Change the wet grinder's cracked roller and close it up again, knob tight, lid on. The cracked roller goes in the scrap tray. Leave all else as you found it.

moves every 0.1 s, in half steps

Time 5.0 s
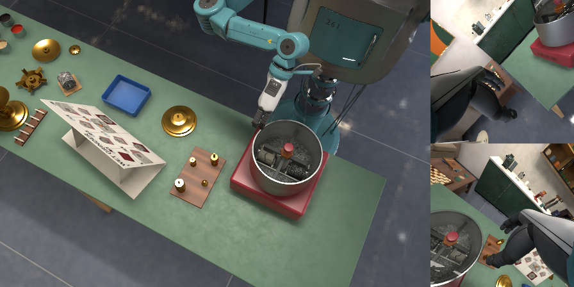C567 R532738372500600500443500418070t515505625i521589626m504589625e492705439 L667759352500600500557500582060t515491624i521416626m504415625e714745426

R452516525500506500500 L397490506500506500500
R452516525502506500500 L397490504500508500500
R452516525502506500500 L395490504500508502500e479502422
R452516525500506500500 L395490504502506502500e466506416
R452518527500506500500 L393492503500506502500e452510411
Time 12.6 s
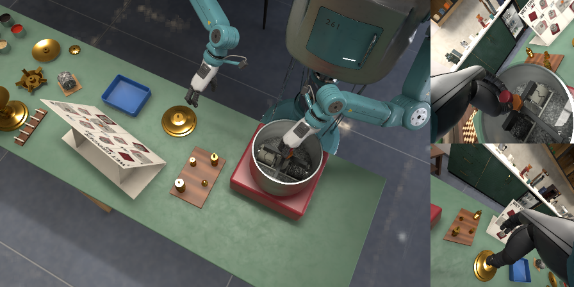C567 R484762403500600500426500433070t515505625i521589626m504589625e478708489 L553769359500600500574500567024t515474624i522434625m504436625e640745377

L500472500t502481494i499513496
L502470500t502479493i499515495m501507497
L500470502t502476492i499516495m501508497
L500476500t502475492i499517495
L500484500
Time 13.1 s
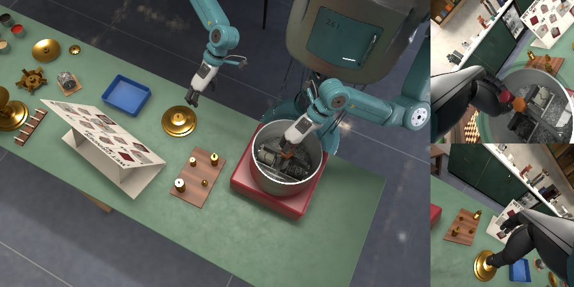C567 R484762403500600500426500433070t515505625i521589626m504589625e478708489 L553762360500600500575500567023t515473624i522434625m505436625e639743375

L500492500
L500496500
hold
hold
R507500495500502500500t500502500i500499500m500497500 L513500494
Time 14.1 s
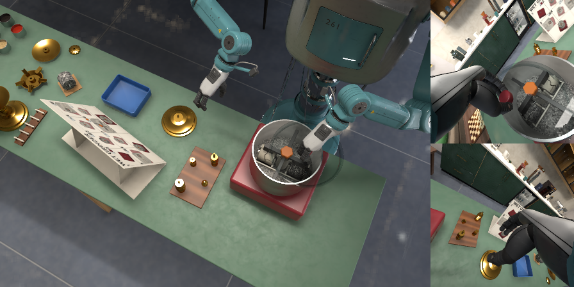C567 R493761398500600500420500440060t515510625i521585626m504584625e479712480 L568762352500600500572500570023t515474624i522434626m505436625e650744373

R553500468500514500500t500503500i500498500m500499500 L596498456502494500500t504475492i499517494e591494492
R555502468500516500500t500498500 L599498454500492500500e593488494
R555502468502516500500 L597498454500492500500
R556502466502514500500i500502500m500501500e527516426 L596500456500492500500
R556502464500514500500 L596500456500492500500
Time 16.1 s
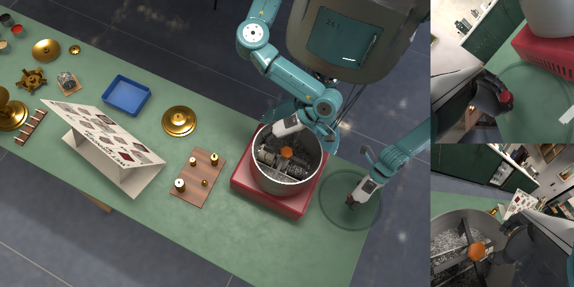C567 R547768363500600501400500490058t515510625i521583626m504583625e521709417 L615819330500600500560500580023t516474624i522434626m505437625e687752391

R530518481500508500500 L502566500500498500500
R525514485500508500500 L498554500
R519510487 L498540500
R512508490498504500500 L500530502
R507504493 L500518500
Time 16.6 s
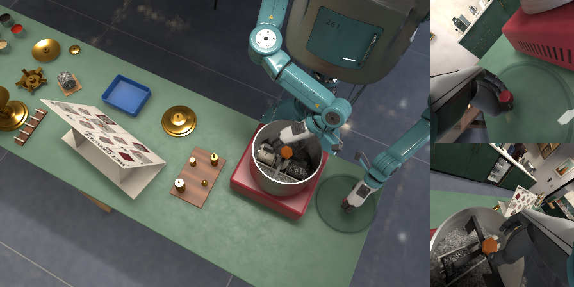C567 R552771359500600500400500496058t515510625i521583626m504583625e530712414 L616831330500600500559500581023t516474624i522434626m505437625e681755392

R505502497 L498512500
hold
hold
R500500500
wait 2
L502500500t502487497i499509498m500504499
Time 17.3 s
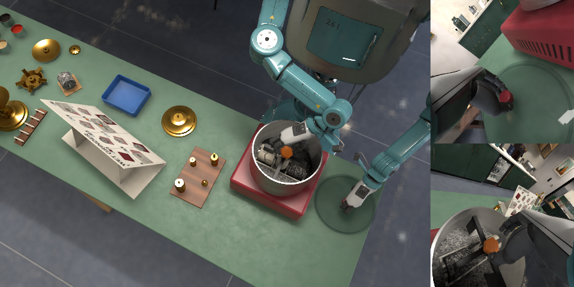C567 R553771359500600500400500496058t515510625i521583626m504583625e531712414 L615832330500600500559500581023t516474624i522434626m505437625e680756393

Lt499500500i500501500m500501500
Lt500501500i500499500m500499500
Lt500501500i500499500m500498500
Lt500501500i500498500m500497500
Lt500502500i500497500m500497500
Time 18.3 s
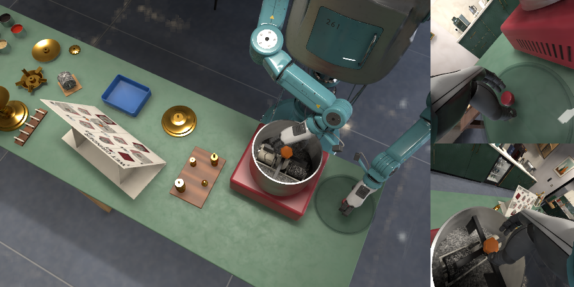C567 R553771359500600500400500496058t515510625i521583626m504583625e531712414 L615832330500600500559500581055t515488625i521419626m505419626e680756393

hold
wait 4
R500502500 L500488500
R500504500 L500472500
R500504500 L502454500
R500506500 L500442500
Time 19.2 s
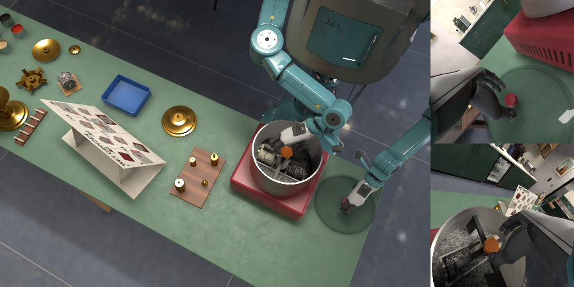C567 R553772359500600500400500496058t515510625i521583626m504583625e531712414 L616827330500600500559500581055t515489625i521418626m505418626e683755392

R500508500 L498430500500506500500
R500512500 L496422499500514500500
R500512500 L496422499500524500500
R500510500 L494428499502530500500
R500510500 L492432498502534500500
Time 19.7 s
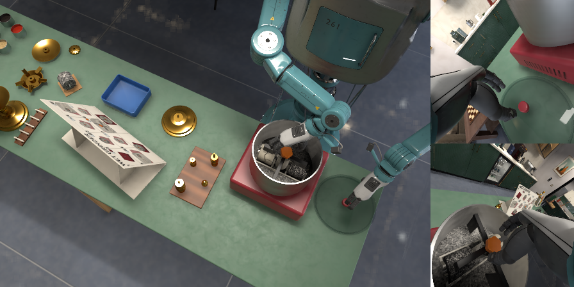C567 R553774359500600500400500496058t515510625i521583626m504583625e532713414 L615808330500600500570500571055t515489625i521418626m505418626e691747387

R500510500 L492434498500534500500
R502510500 L492434500500534500500
R502510502 L492432500502534500500
R500510500 L492432500502534500500
R498510500 L492434500502534500500
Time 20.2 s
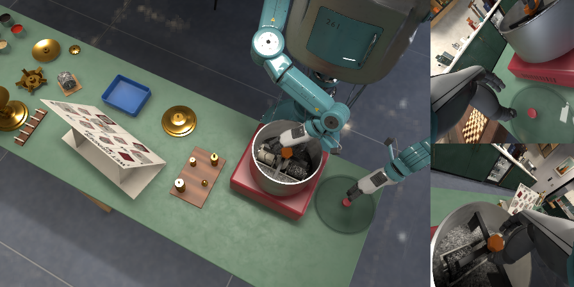C567 R553777359500600500400500496058t515510625i521583626m504583625e532715415 L613791330500600500589500546055t515489625i521418626m505418626e694737379

R500512500 L492434498500532500500
R500512500 L494434499500532500500
R500510500 L496440499500528500500
R498508500 L496450499502524500500
L496462499502518500500
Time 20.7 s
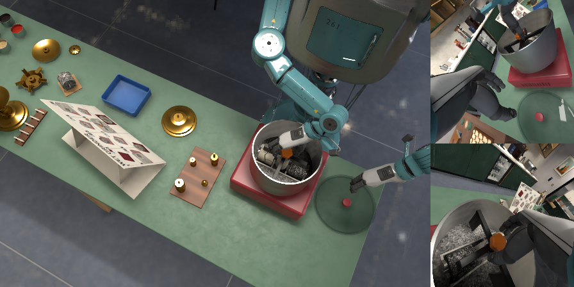C567 R553780359500600500400500496058t515510625i521583626m504583625e533716415 L611775330500600500598500521055t515489625i521418626m505418626e694730373

R500502500 L498474500502514500500
L500486500
L500496500500502500500
hold
hold
L500500500
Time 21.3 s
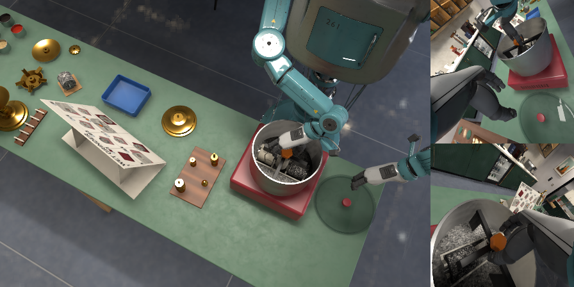C567 R553780359500600500400500496058t515510625i521583626m504583625e533716415 L611772330500600500599500515055t515489625i521418626m505418626e693729372

Rt500503500i500497500m500497500
Rt500505500i500495500m500495500
Rm500495500
Rt500504500i500495500m500495500
Rt500504500i500495500m500495500
Rt500504500i500495500m500495500
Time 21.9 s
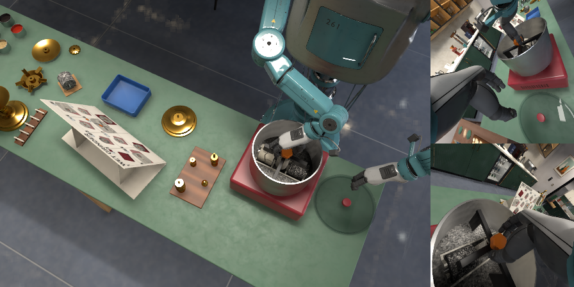C567 R553780359500600500400500496046t516516625i521577626m504576625e533716415 L611772330500600500599500515055t515489625i521418626m505418626e693729372

Rt500504500i500494500m500495500
Rt499504500i500494500m500495500
Rt499504500i500494500m500495500
Rt499500500i500494500m500495500
Rt500499500i500499500m500498500
Rt501515497i500491498m500496499
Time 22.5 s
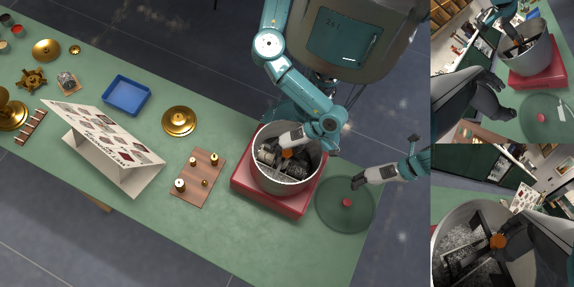C567 R552780359500600500400500496036t515518625i521569626m504569626e533716415 L611772330500600500599500515055t515489625i521418626m505418626e693729372

Rt502530491i499483494m500493497
Rt504540486i499476491m500489495
Rt503537486m500488495
Rt503537486i499475491m501487495
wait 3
R500500500500496500500
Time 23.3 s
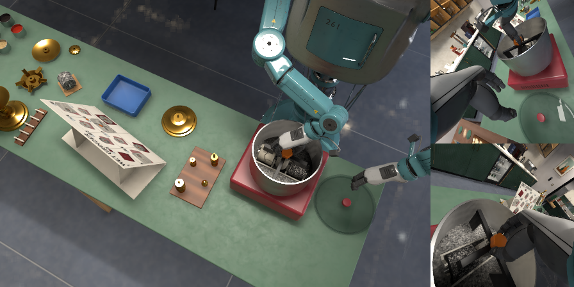C567 R553780359500600500400500496031t516522624i522568625m504568625e533716415 L611772330500600500599500515055t515489625i521418626m505418626e693729372

R498500500500492500500
R498498500500486500500
R500498500500480500500
R500500502500474500500
R500498502500470500500
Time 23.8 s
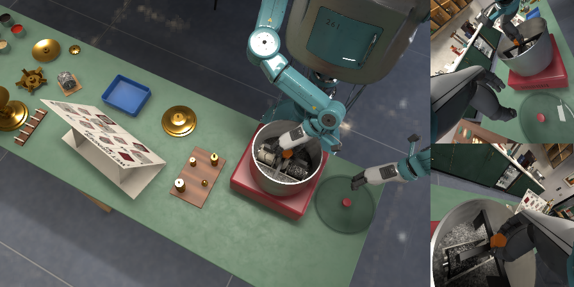C567 R553780359500600500402500479031t516522624i522568625m505568625e529716416 L611772330500600500599500515055t515489625i521418626m505418626e693729372

R500498500500468500500
R500498500500466500500
R500498502500466500500
R500498502500468500500
R500498500500474500500
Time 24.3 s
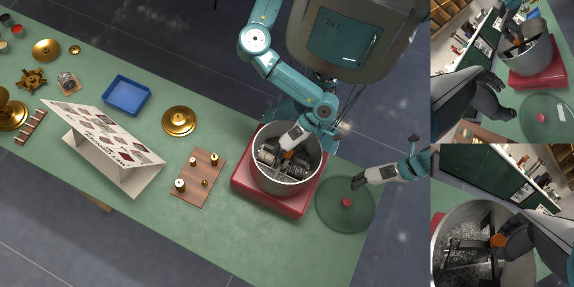C567 R553780359500600500412500452031t516522624i522568625m505568625e522714418 L611772330500600500599500515055t515489625i521418626m505418626e693729372

R498498500500482500500
R498498502500490500500
hold
hold
hold
R500498500500492500500
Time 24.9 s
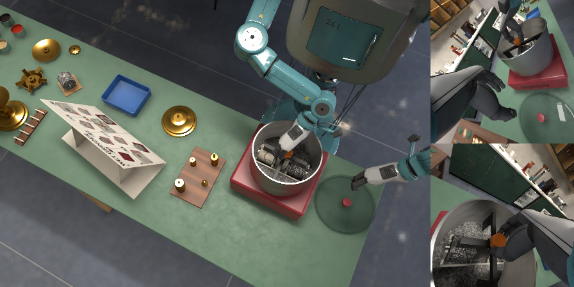C567 R553780359500600500415500447031t516522624i522568625m505568625e520714419 L611772330500600500599500515055t515489625i521418626m505418626e693729372

R500498500500484500500
R500498502500474500500
R500498502500466500500
R500498502500462500500
R500498502500462500500t501537486
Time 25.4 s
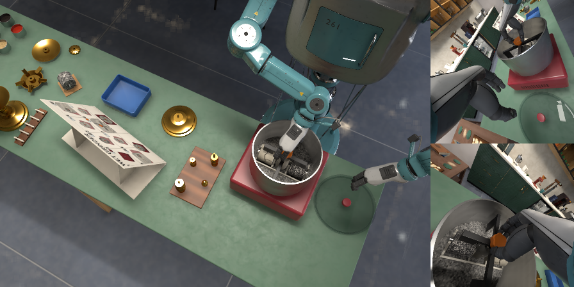C567 R553780359500600500431500428031t516522624i522568625m505568625e515712421 L611772330500600500599500515055t515489625i521418626m505418626e693729372

R500498502500462500500
R498498502500460500500
R498498502500460500500
R498498502500462500500
R498498502500462500500
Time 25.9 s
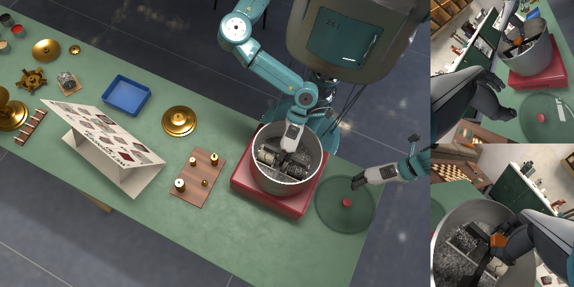C567 R553780359500600500459500409031t516522624i522568625m505569625e508710426 L611772330500600500599500515055t515489625i521418626m505418626e693729372

R498498502500462500500
R498498502500462500500e477480512
R498498502500462500500
R498496502500462500500
R498496502500462500500
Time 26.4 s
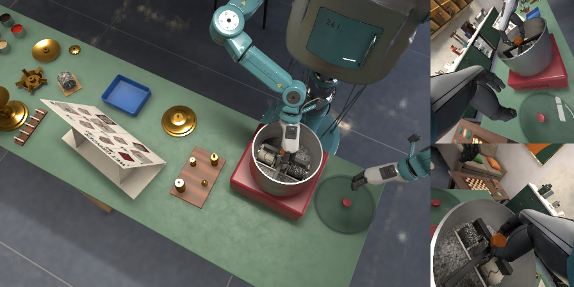C567 R553780359500600500492500400031t516523624i522568626m505569625e502707429 L611772330500600500599500515055t515489625i521418626m505418626e693729372

R498496502500462500500
R498496502500462500500
R498498502500460500500
R498498502500460500500
R498498502502462500500e499468496
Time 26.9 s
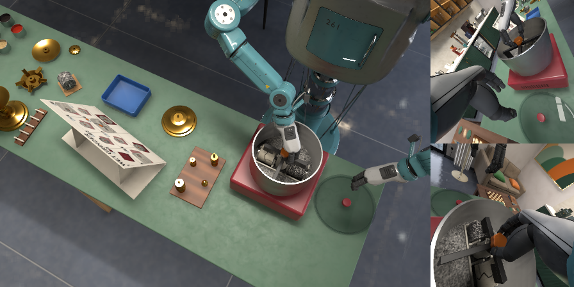C567 R553780360500600500527500404031t515523624i522568626m505569625e499703431 L611772330500600500599500515055t515489625i521418626m505418626e693729372

R498498502502462500500
R497498504500462500500
R497498504500462500500
R498498502500462500500
R496498501500462500500
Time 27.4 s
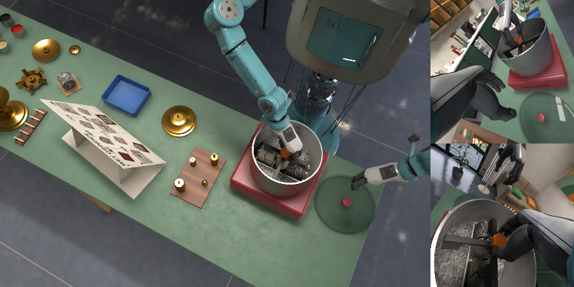C567 R553780360500600500557500418031t514523624i522568626m505569625e501696429 L611772329500600500599500515055t515489625i521418626m505418626e693729372

R496498501500462500500
R496498501500462500500
R496498501500462500500e498536508
R496496501502462500500
R496496501502460500500
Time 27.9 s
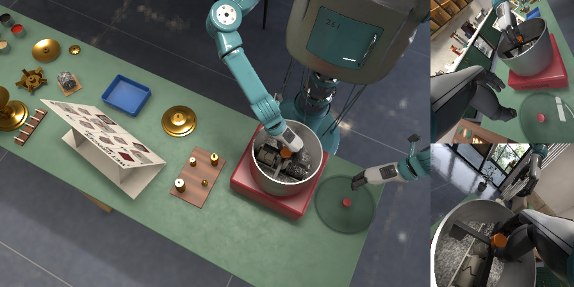C567 R553780360500600500581500442031t514523624i522568626m505569625e501704430 L611772329500600500599500515055t515489625i521418626m505418626e693729372

R496498501500460500500
R496498501500462500500
R496498499500462500500t505536487i498474490m500485495
R496498499500462500500
R496498499500462500500
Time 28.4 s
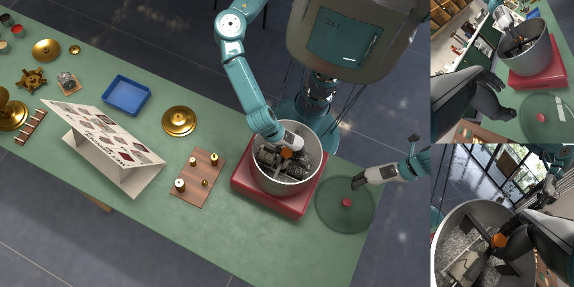C567 R553780360500600500596500473031t515523624i520569626m504569625e506711427 L611772330500600500599500515055t515489625i521418626m505418626e693729372

R496498499500462500500
R496498499500462500500e536500474
R496498499500468502500
R496498499500478502500
R496498499500488500500
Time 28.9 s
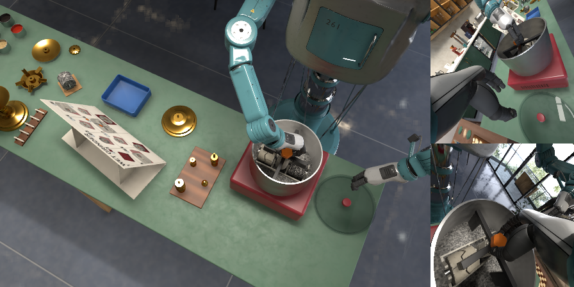C567 R553780360500600499600500502031t516523624i520569625m504569625e513712422 L611772330500600500599500515055t515489625i521418626m505418626e693729372

Rt502536486
hold
hold
Rt500519495i500486496m501493497
Rt501500500i500499500m500499500
Rt500499500i500501500m500501500
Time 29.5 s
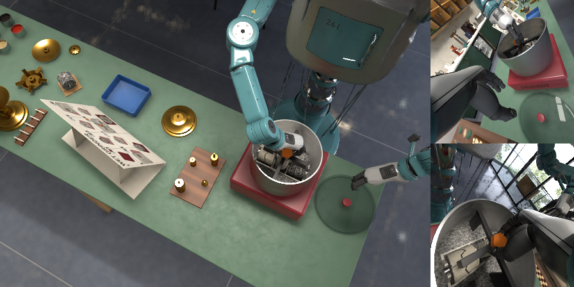C567 R553780360501600499600499504034t516522624i520570626m504570626e514712422 L611772330500600500599500515055t515489625i521418626m505418626e693729372

Rt500498500i500501500m500501500
Rt500498500i500501500m500501500
Rt500498500i500501500m500502500
Rt500493500i500507499m500508499
Rt499490500i500512499m501513499
Rt499492500i501510499m501510499
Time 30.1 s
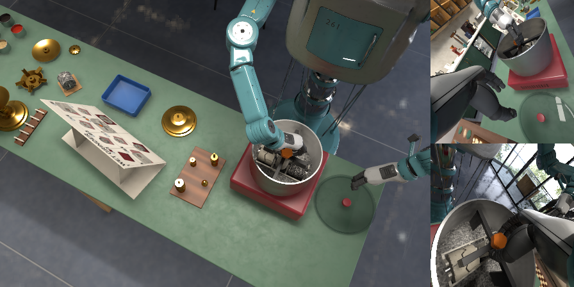C567 R552780360500600500600500504049t516515624i520579625m504579625e514712422 L611772330500600500599500515055t515489625i521418626m505418626e693729372

Rt499496500i501504500m501504500
hold
Rm500499500
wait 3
R500500500500510500500
R500498500500522500500
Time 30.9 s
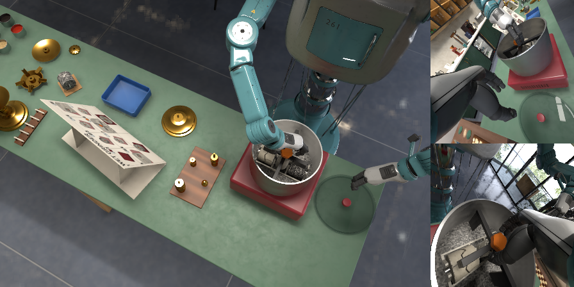C567 R553780360500600500600500501057t515511624i521583625m504583625e513712422 L611772330500600500599500515055t515489625i521418626m505418626e693729372

R500498500500536500500
R502500500500548500500
R502502500500564500500e451476529
R502500500500572500500
R500498500500572500500
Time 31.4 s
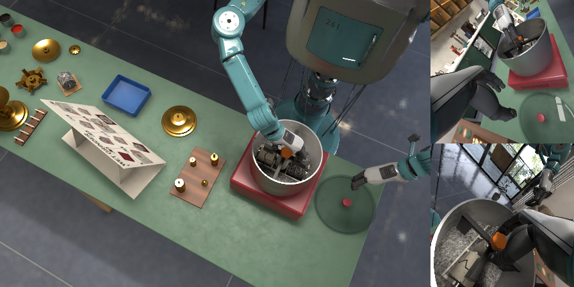C567 R553780360499600500590501456057t515511624i521583625m504583625e503707429 L611772330500600500599500515055t515489625i521418626m505418626e693729372

R502498498500566498500e485434501
R502500498500558498500
R500500500500550498500
R500500500500542498500e514450489
R502498502500538498500e498498502
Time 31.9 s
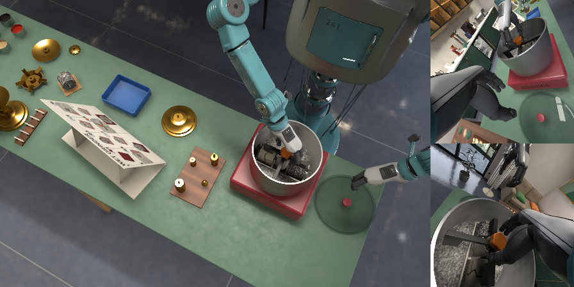C567 R553780360500600500558500419057t515511624i521583625m504583625e503690426 L611772330500600500599500515055t515489625i521418626m505418626e693729372

R502500500500544500500e480542517
R500502498500562500500
R499500496500576500500
R499498496498580502500
R499498496498580502500
